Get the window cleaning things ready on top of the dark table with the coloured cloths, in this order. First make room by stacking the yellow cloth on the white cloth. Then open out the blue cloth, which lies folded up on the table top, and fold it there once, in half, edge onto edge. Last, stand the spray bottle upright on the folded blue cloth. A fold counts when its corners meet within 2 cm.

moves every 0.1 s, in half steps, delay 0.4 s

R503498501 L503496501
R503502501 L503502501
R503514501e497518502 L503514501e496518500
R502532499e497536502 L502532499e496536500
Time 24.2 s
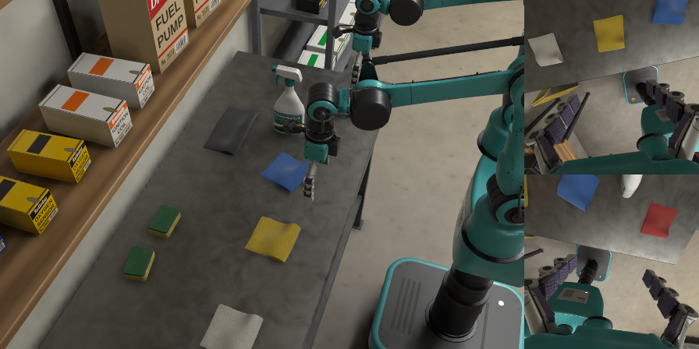C548 R568771589500600500535500594116e668684557 L529766480500600500534500594116e634684471

R502550499e496550500 L502550499e496550500
R502558499e494552501 L502558499e494552501
R503556501e494552501 L503556501e496552500
R503550501e497552502 L503550501e496552500
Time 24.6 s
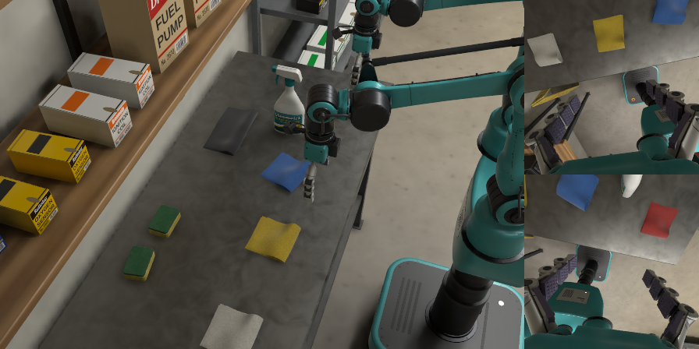C548 R568774589500600500535500594116e667686557 L529769480500600500534500594116e634686471

R503546501e497552502 L503546501e497552499
R503542501e498552501 L503542501e498552501
R502534499e500550500 L502532499e500550500
hold
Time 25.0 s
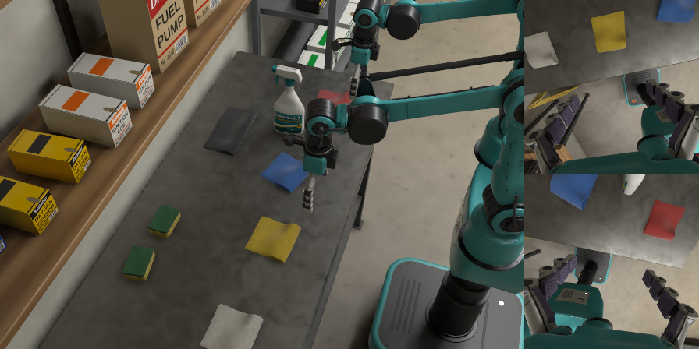C548 R568784589500600500535500594116e667695558 L529779480500600500534500594116e634695471

L503504498
R504498500 L504498500
hold
hold
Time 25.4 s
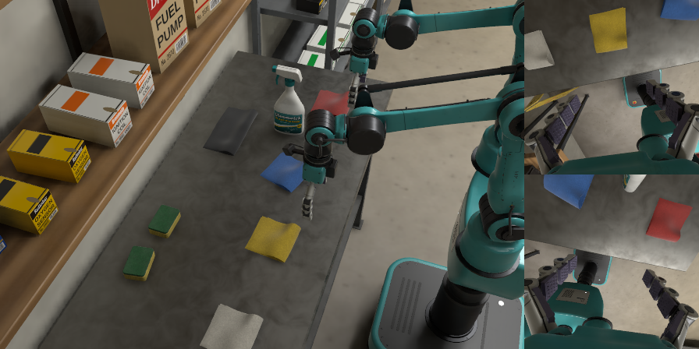C548 R568791589500600500535500594116e667703557 L529786480500600500534500594116e634704471

hold
L496508500500514500497
L488520500500530500491
L478534501500548500500
L473542501500558500494
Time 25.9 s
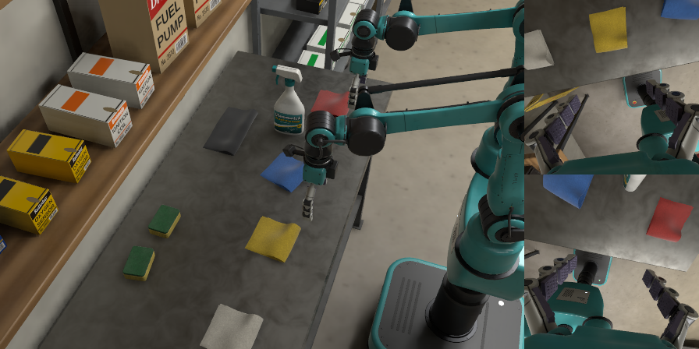C548 R568791589500600500535500594116e668703557 L529786480500600500534500594116e634704471

L470548503500566500500
L470550503500568500494
L469552502501570502500
L469554502501570502494
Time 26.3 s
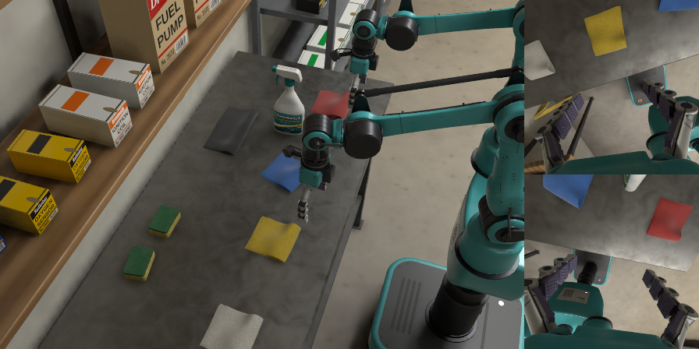C548 R568791589500600500535500594116e668704557 L527790480500600500552500585104e629705471

L470552501501570502500
L470552501500570500494
L470550501498568501500
L469550502498568501495
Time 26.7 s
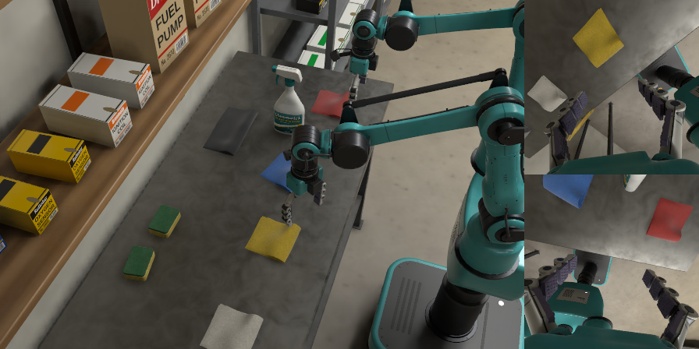C548 R568791589500600500535500594116e668704557 L521800481500600500582500557093e621707472

L469550502500570500500
L468550500500570500495
L469548499501566502500
L473544497501560502500
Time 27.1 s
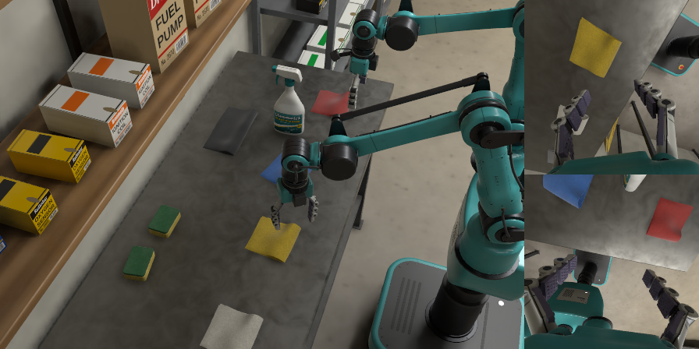C548 R568791589500600500535500594116e668704557 L515810481500600500598500517081e613711473

L481532499501546502500
L490518499500532500500
L496506500
L500500500500506500503
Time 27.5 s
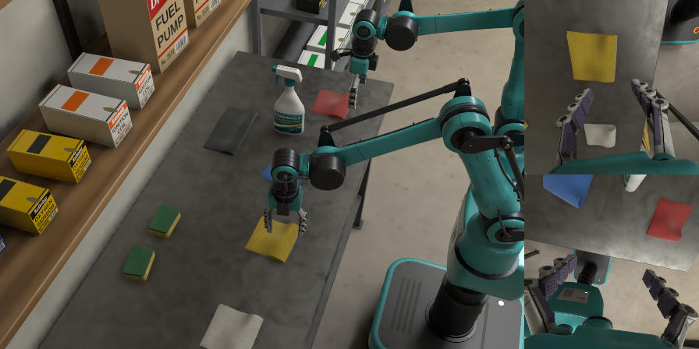C548 R568791589500600500535500594116e668703557 L509819481500600500597500476074e605715473

L503498501500502500503
L503496501500500500503
L503496501498500501495
hold
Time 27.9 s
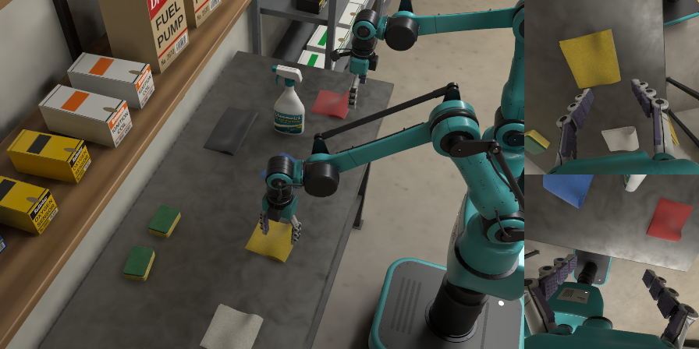C548 R568791589500600500535500594116e668703557 L507823480501600500591500458074e602716473

hold
hold
hold
hold
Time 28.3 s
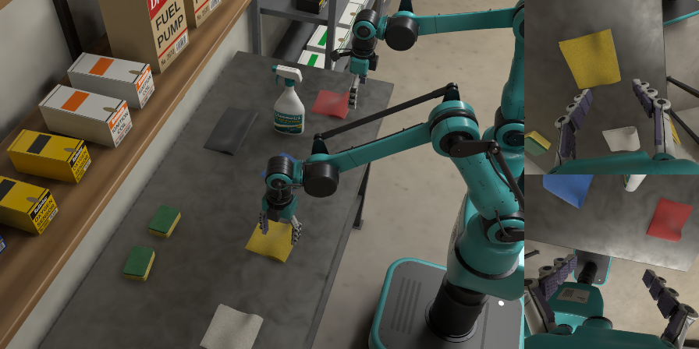C548 R568791589500600500535500594116e668703557 L507823481501600500591500458075e602716473

hold
L504494500
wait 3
L501518502
L501542502
L501568502
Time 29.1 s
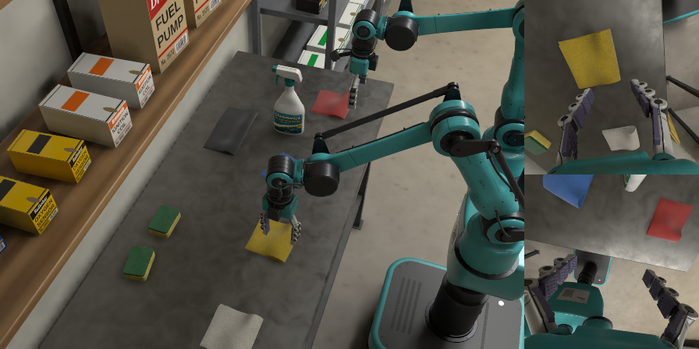C548 R568791589500600500535500594116e668703557 L507823480500600500591500458072e603716473

L498580501
L498574501
L500560500500502500500
L501548502
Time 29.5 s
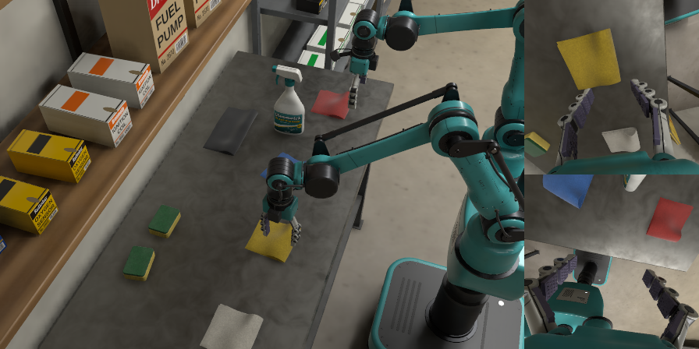C548 R568791589500600500535500594116e668703557 L507827481500600500591500458072e599718474

L504538502
L503524501
L503510501
hold
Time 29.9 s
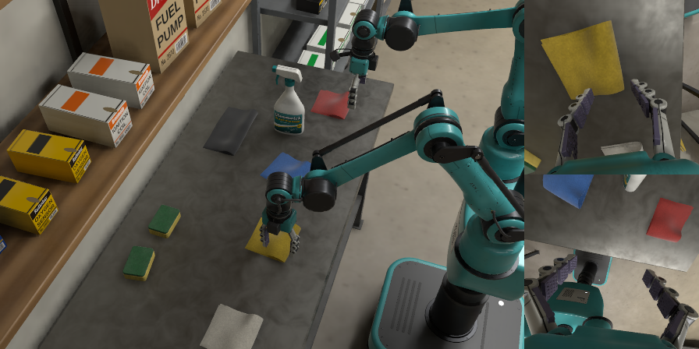C548 R568791589500600500535500594116e668703557 L506840481500600500591500458072e593723474

L503496501500500500486
hold
L501496502
hold
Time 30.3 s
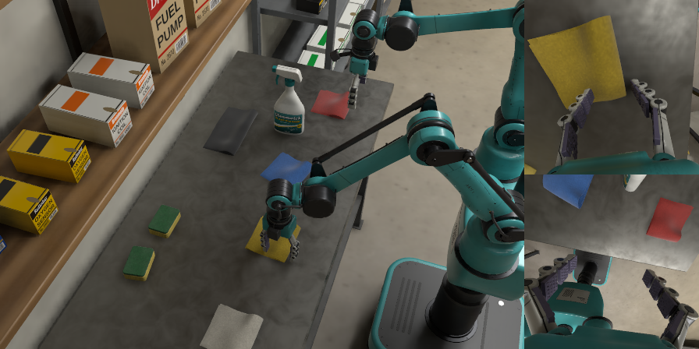C548 R568791589500600500535500594116e668703557 L506845481500600500590500457072e591724474

hold
hold
L502498499500500500490
L502498499500500500490
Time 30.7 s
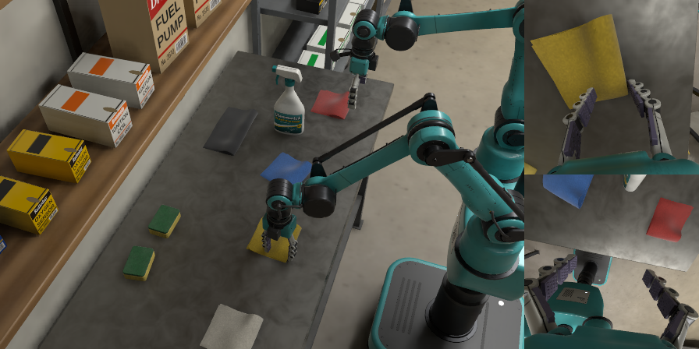C548 R568791589500600500535500594116e668703557 L506844481500600500590500457058e592724474

L503500501500500500494
hold
L501500502499500498490
L500498500499500498490
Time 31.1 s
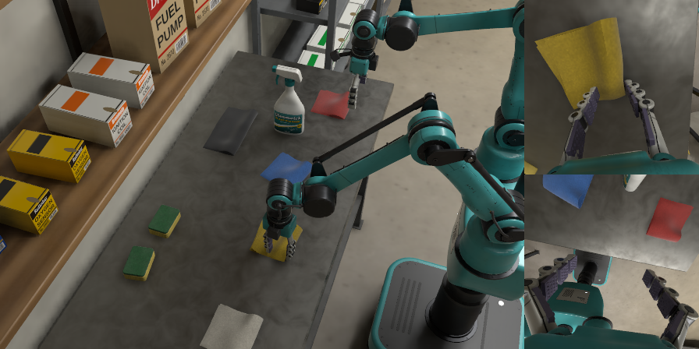C548 R568791589500600500535500594116e668703557 L506844481500600500590500457049e592724474

L500500500500500500490
L502500499500500500500
L503500501500500500490
L503500501500500500490
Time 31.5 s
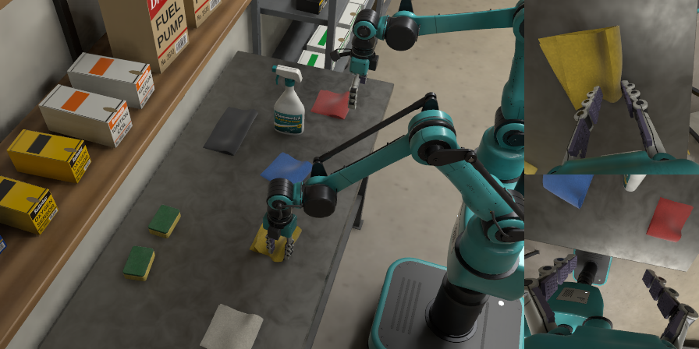C548 R568791589500600500535500594116e668704557 L506844481500600500590500457036e592724474

L503500501500500500492
hold
hold
L502500499499500498492
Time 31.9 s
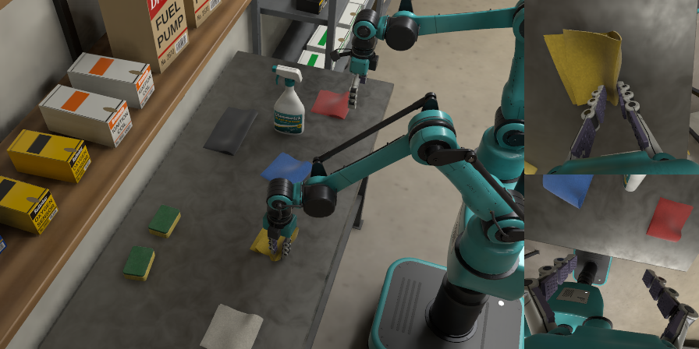C548 R568791589500600500535500594116e668704557 L507844481500600500590500457020e592724474

L502500499499500498492
hold
hold
hold
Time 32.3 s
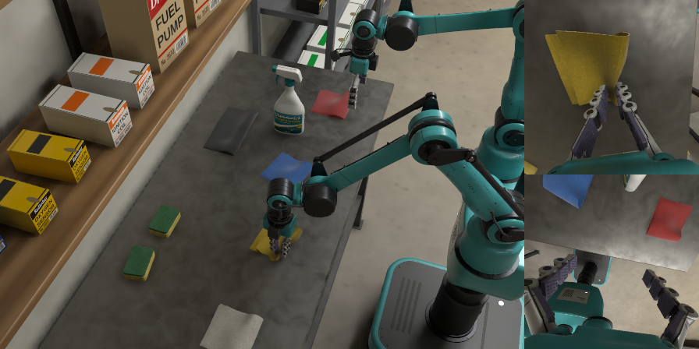C548 R568791589500600500535500594116e668704557 L507844481500600500590500457006e592724474

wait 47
L497478502503500510500
L490454503508500518500
L483424503513500527500
L478406501516500532495
L467394498517500538500
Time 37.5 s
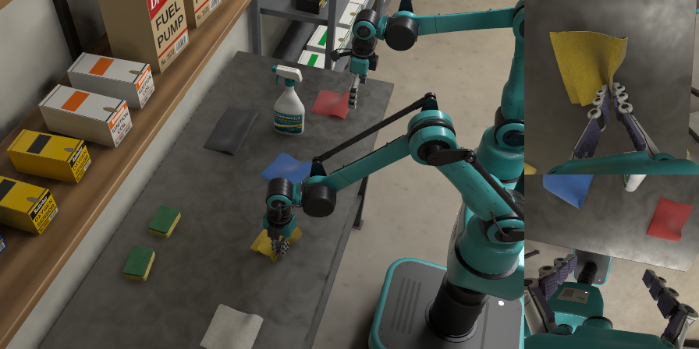C548 R568791589500600500535500594116e668704557 L506844481500600500590500457006e592724474

L457390490518500540500
L450386480518500540500
L445388469518500540500
L440406442514500533500
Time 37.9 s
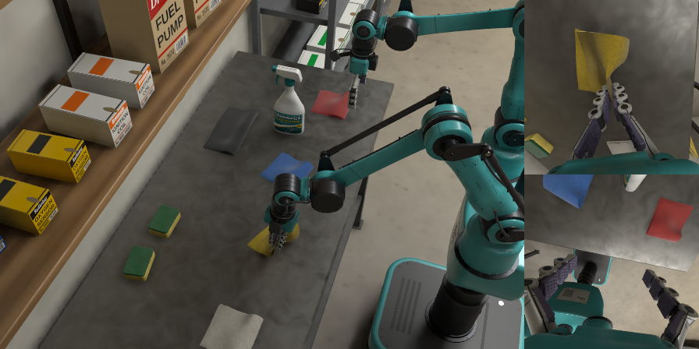C548 R568791589500600500535500594116e668703557 L503832482485598508589517458005e604715472

L435432417511498524500
L430462393506498515500
L431484378
L431494371
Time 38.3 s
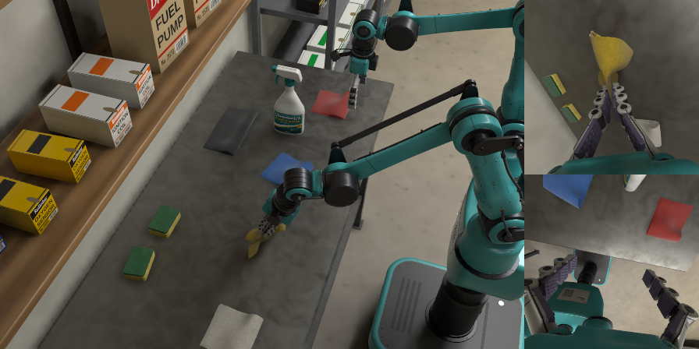C548 R568791589500600500535500594116e668704557 L494813478463591519582542461003e613710468

L434496372499498503500
L435498374
L435498374
L437498373
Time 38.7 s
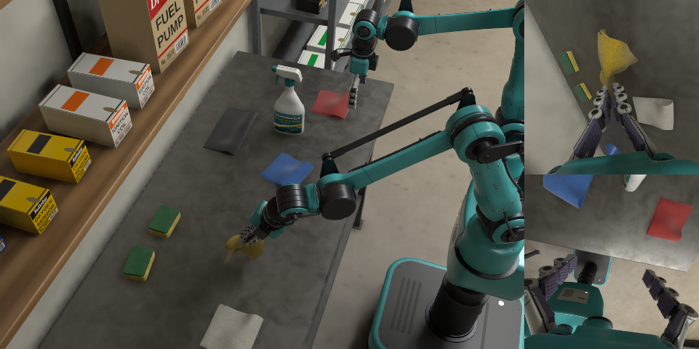C548 R568791589500600500535500594116e668704557 L481807460456587522579549463003e606715461

L439498376
L449496393499498503500
L459496415
L475494443
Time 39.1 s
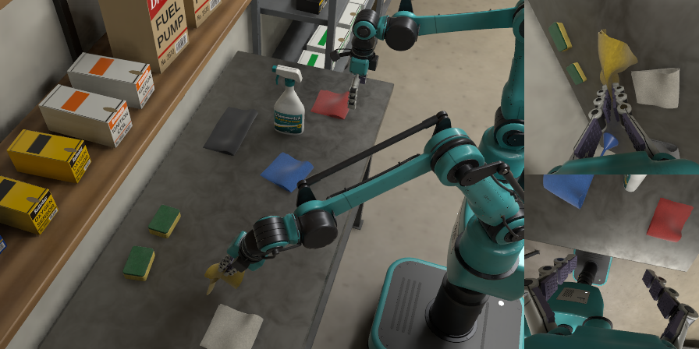C548 R568791589500600500535500594116e668703557 L469807437456587522579549464003e594724452

L487494466
L497496486500498500500
L500496496
hold
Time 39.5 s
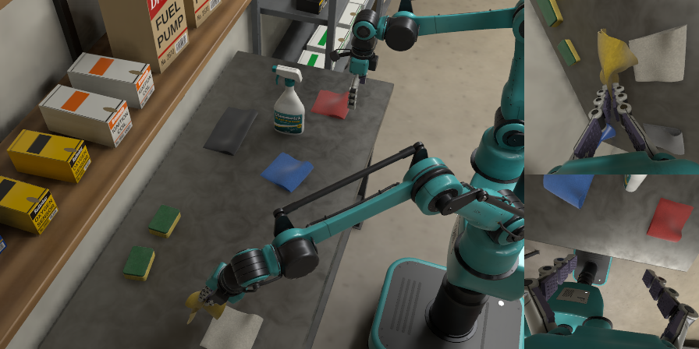C548 R568791589500600500535500594116e668703557 L460807419455587522579550464003e586735444

hold
hold
hold
hold
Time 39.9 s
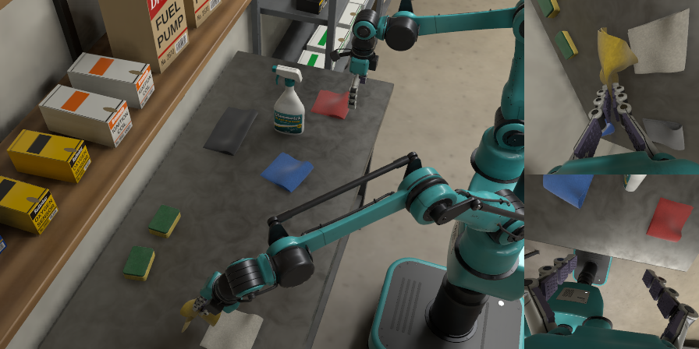C548 R568791589500600500535500594116e668703557 L458807416455587521579550465003e585736443

L504494502
hold
L504494502
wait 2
L491504517
L481514531
L471534546
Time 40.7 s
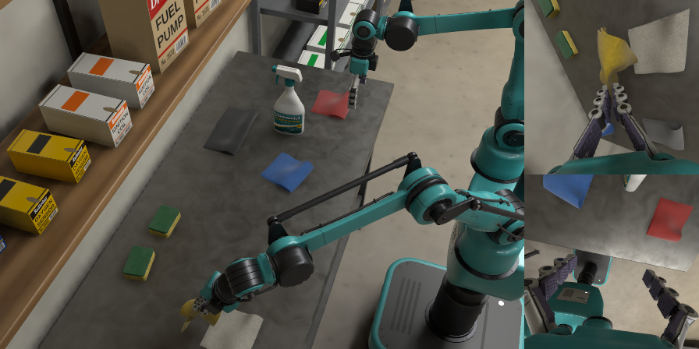C548 R568791589500600500535500594116e668703557 L458807416455587521579550465003e585736443

L475550544
L498562524
L527564494
L554558469
L568552457
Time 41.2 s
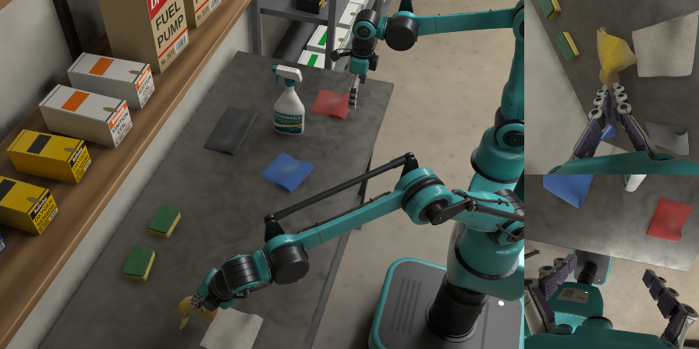C548 R568791589500600500535500594116e668703557 L455811421455587521579549465003e582739445

L571546455496500493500
L571544459493500483500
L566544462489500476500
R500500500500498500494 L561546465488500475500
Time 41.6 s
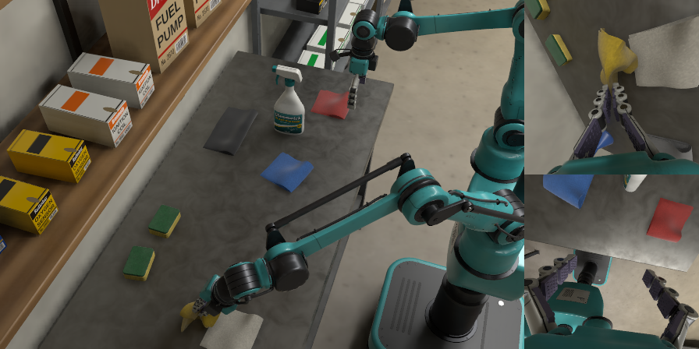C548 R568791589500600500535500594116e668703557 L459823420454587521579550465003e584738443

R488508491500488500500 L552546470487500473500
R474518478500472500484 L545542474489500472500
R454532464500454500500 L538538481490500474500
R438544452500440500489 L529532486490500478540
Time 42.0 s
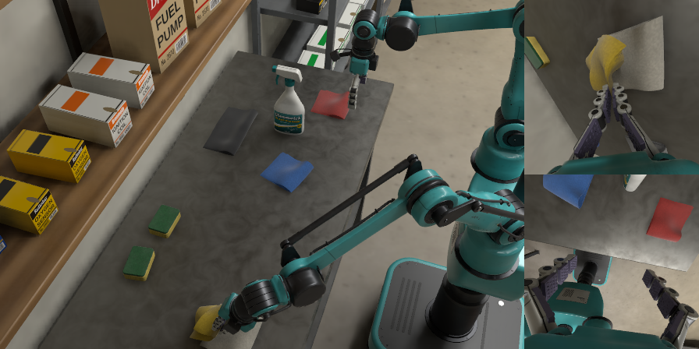C548 R568791589500600500535500594116e668704557 L471832413462591517583541463003e586737441

R429554448498432501500 L519516494494500485540
R429558448498430501487 L511498499496500493540
R428558451499428503500 L505470502499500498528
R431556452499428503488 L505444504
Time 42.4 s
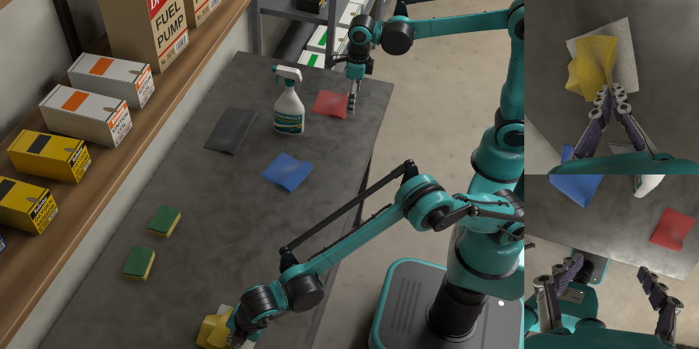C548 R562795585500600500517500599097e661705558 L478840408477597511588526461003e583741441

R431554452499428503500 L507412512
R433554451498428501490 L510390522
R434552452500432500500 L514382536
R440548456500438500497 L515386542
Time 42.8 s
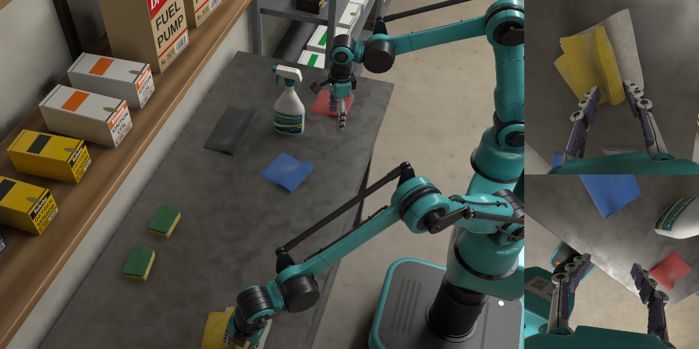C548 R549806576500600500474500596075e647709559 L480839407481598509589521460048e584739441

R453536467499452503500 L512410537
R469522478499468503500 L509436525
L506464515
R495500496 L504480507
